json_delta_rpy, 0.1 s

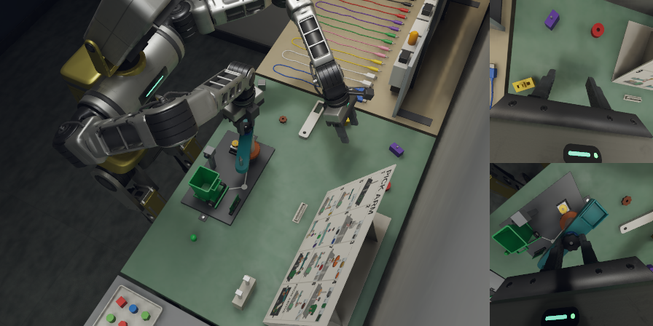R 300 107 166, 0 0 -100, 28 96 0, 31. L 557 250 123, 38 0 -93, 0 -100 0, 59. Base. Camera 739 -546 1231, -31 43 -85, 88 48 -7

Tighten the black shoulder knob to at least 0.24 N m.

{"right": {"position": {"x": 0.1, "y": -0.1, "z": -0.3}, "rotation": {"roll": 0.0, "pitch": 0.0, "yaw": -11.1}, "grip": 0.01}}
